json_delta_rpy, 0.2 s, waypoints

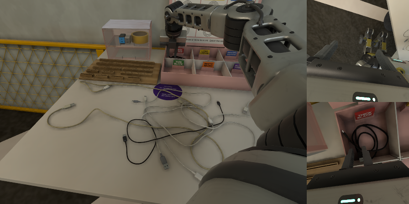R 580 -569 56, 25 -29 -92, -74 -67 1, 24. L 233 330 412, 0 0 -100, 0 -100 0, 110. Base. Head -40 42. Camera 104 -54 364, 57 -48 -67, -64 -77 0

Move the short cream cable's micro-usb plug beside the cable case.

{"right": {"position": {"x": -15.7, "y": 5.3, "z": 27.8}, "rotation": {"roll": -1.6, "pitch": -1.9, "yaw": 0.0}}, "left": {"position": {"x": 0.1, "y": 0.2, "z": -0.2}}}
